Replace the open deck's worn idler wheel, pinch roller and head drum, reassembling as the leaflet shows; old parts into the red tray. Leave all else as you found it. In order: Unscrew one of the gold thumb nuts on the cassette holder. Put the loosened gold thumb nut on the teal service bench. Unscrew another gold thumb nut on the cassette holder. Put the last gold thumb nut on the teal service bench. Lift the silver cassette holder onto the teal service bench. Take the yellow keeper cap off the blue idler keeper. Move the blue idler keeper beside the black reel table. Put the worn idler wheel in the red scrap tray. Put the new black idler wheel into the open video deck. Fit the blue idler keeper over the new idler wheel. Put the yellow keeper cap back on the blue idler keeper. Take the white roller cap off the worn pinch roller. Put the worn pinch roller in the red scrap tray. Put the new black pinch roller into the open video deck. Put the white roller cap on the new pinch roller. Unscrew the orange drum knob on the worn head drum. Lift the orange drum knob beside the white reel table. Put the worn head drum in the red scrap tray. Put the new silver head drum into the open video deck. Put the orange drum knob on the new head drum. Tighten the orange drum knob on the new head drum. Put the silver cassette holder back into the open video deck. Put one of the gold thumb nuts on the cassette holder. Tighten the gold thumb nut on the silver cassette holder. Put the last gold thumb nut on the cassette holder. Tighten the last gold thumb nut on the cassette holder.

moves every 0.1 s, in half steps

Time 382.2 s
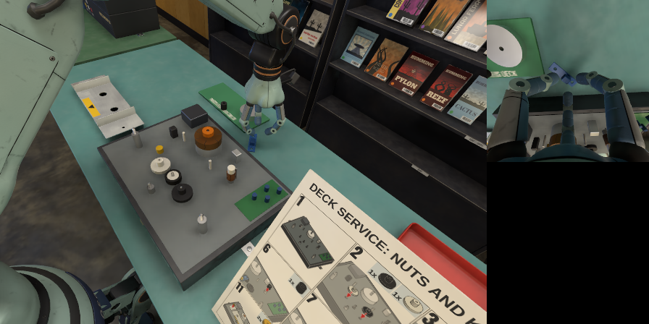C548 R516609378500600499508499400030t500476646i519511646m480511646e464507321

R484502495502522500500t500504501i497498501m503498501
R486506497500520500500t500501500i499499500m501499500
R490514497500518502500t500504499i494497498m506496498
R496518496500516502500t500502499i497499499m503499499
R500518498500514500500t500505498i494497497m506497497
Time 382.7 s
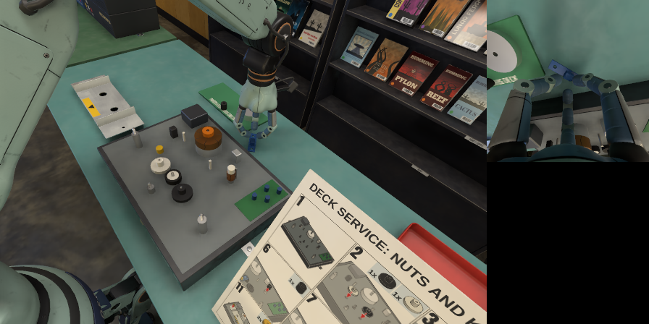C548 R513612377500600500491500400020t500481646i515509645m485509645e463506320

R500516500500508500500t500500501i502501501m498501501
R500512500t500499501
R500508498
R500504500m498501501
hold
hold
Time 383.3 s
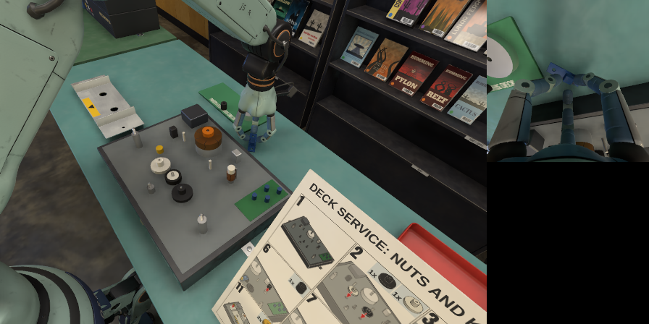C548 R513615377500600500488500401023t500480647i517510646m483510647e464508321

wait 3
R500502500500502500500
R500504498
R500506498500502500500
R502506500
R502508500
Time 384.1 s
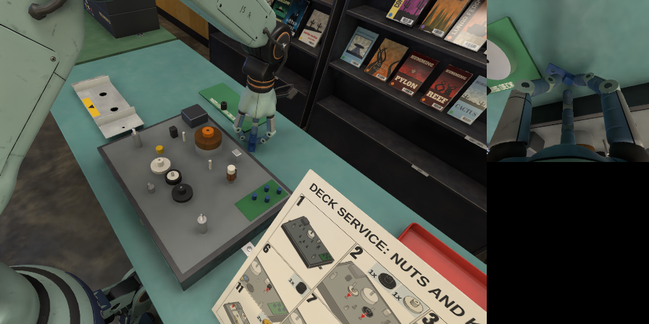C548 R513616377500600500487500401023t500480647i517510646m483510647e464508322

R500508500
R498508500
R500508500
R500506500
R500504500
